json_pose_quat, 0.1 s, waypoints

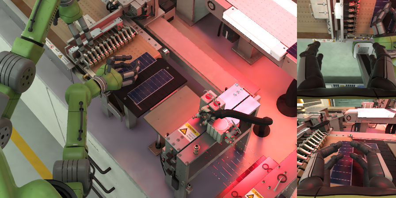R 631 242 234, 94 13 -31, 14 -99 0, 16, tips 18 -16 146, 18 16 146, -18 16 147, -18 -16 147. L 517 396 358, 0 0 -100, 0 -100 0, 126, tips 18 74 147, 18 -74 147, -18 -74 147, -18 74 147. Camera 34 -581 1592, 34 42 -84, 76 -65 -2
{"right": {"position": [0.631, 0.242, 0.234], "rotation": [0.041, -0.806, -0.059, -0.588], "gripper": 0.016, "thumb": [0.018, -0.016, 0.146], "index": [0.018, 0.016, 0.146], "middle": [-0.018, 0.016, 0.147], "ring": [-0.018, -0.016, 0.147]}, "left": {"position": [0.517, 0.396, 0.358], "rotation": [0.000, -1.000, 0.001, 0.000], "gripper": 0.126, "thumb": [0.018, 0.074, 0.147], "index": [0.018, -0.074, 0.147], "middle": [-0.018, -0.074, 0.147], "ring": [-0.018, 0.074, 0.147]}}

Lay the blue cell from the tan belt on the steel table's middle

{"right": {"position": [0.639, 0.249, 0.216], "rotation": [0.038, -0.795, -0.050, -0.603], "thumb": [0.018, -0.015, 0.146], "index": [0.018, 0.015, 0.146], "middle": [-0.018, 0.015, 0.146], "ring": [-0.018, -0.017, 0.147]}, "left": {"rotation": [0.001, -1.000, 0.000, 0.000]}}
